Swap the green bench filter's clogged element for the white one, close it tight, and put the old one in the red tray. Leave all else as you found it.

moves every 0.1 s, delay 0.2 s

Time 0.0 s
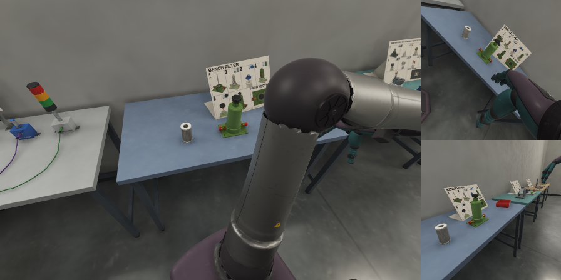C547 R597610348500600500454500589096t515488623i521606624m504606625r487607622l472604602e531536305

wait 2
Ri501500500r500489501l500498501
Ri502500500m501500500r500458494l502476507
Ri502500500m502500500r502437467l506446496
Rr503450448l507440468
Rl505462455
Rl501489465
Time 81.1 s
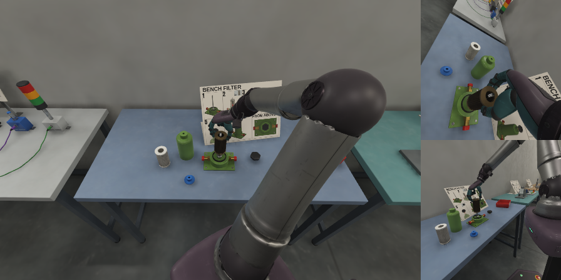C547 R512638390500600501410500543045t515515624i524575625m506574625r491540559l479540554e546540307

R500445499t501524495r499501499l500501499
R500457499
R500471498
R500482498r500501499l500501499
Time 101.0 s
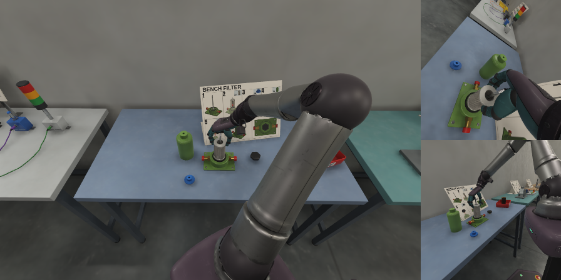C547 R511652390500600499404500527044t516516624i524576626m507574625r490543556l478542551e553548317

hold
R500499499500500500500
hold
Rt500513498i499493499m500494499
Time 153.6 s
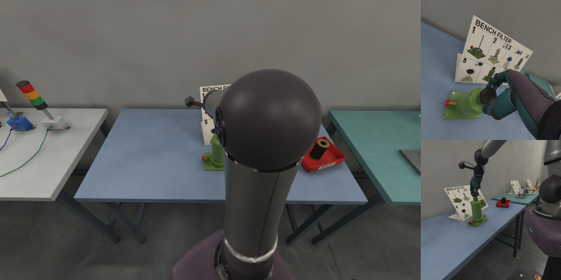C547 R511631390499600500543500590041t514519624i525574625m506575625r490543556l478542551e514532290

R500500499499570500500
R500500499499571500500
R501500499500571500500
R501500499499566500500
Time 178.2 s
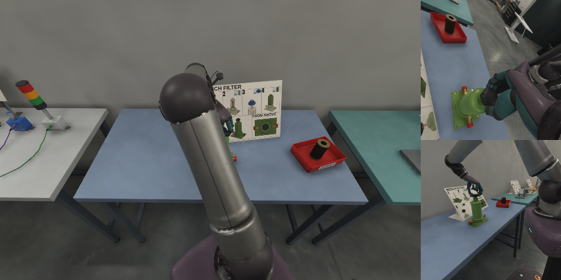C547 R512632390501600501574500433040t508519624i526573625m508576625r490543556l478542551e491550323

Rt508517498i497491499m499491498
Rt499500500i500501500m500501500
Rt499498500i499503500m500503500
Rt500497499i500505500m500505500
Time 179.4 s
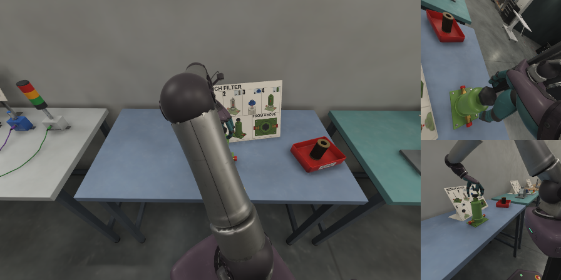C547 R512632390500600500573500431073t514503625i524591626m507591626r490540563l478538557e491551323

R500471499500496500500l500501501
R500459499500491500500
R501454499500486500500l500501501e510484482
R502456499500482500500
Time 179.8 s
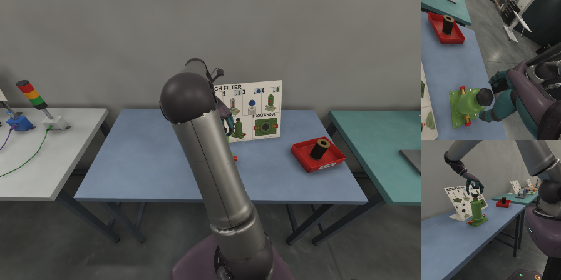C547 R511626390500600500574500433072t515504625i524591626m506591626r490540566l478539558e491550322

R502464500500480500500
R501473500500479500500
R501482499500482500500
R501489499500486500500
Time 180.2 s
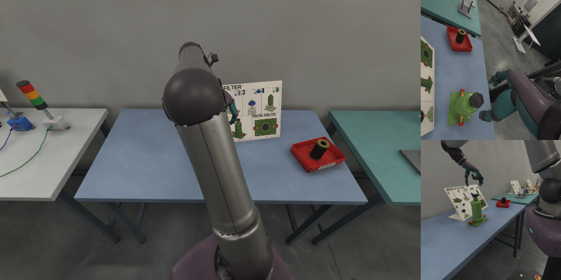C547 R512613390500600500586500449072t515504625i524591626m506591626r490540566l478539559e495545316

R501494498500492500500
hold
hold
hold
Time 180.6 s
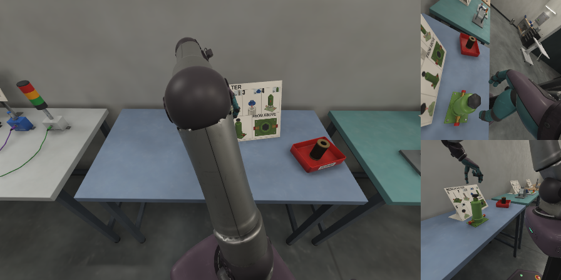C547 R512609390500600500593500463072t515504625i524591626m506591626r490540566l478539559e496542311

hold
hold
hold
hold
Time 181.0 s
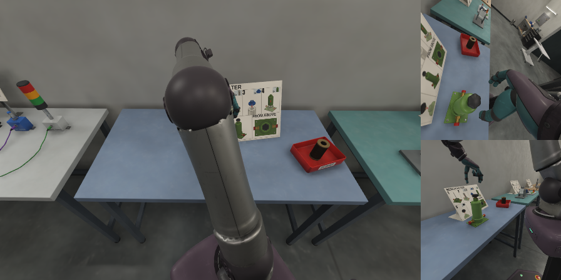C547 R512609390500600500593500463072t515504625i524591626m506591626r490540566l478539559e497542311

hold
hold
hold
hold
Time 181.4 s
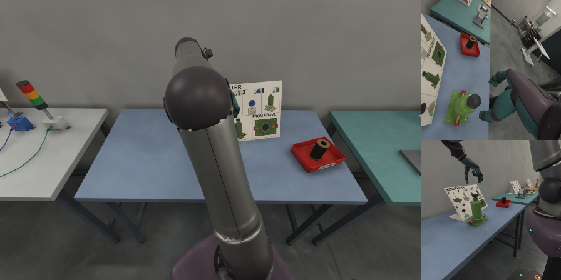C547 R512609390500600500593500463072t515504625i524591626m506591626r490540566l478539559e497542311

done
